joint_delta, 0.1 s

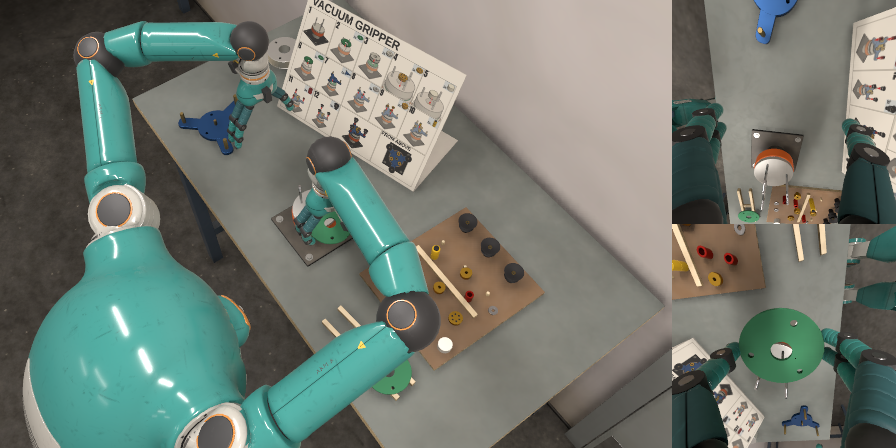R joints 133 34 -76 93 -69 89 88, 416 76 178, 2 5 -100, -100 -1 -2, 87, tips 0 -56 145, 12 47 147, -12 48 147. L joints 124 103 -84 112 -69 97 47, 419 375 172, 0 0 -100, 98 17 0, 126, tips 0 75 145, 12 -74 147, -12 -74 147. Torso joints 411. Base. Camera 104 -501 1284, 25 44 -86, 87 -50 0

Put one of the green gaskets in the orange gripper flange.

R512440496425492499494497t500503500i500500500m500497500 L500500500500500500500500
